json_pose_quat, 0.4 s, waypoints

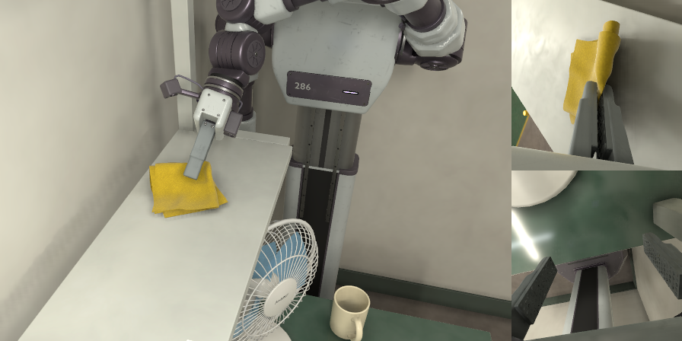R 320 -147 78, 0 0 -100, 0 -100 0, 104. L 527 -177 477, 69 -15 -70, -72 -22 -66, 3. Camera 1099 50 919, -81 -17 -57, -23 97 4
{"right": {"position": [0.320, -0.147, 0.078], "rotation": [0.001, -1.000, 0.000, 0.001], "gripper": 0.104}, "left": {"position": [0.527, -0.177, 0.477], "rotation": [0.181, -0.703, 0.598, -0.340], "gripper": 0.003}}

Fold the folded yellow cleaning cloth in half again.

{"right": {"position": [0.319, -0.147, 0.078], "rotation": [0.000, -1.000, 0.000, 0.001]}, "left": {"position": [0.524, -0.178, 0.475], "rotation": [0.173, -0.707, 0.600, -0.332], "gripper": 0.000}}
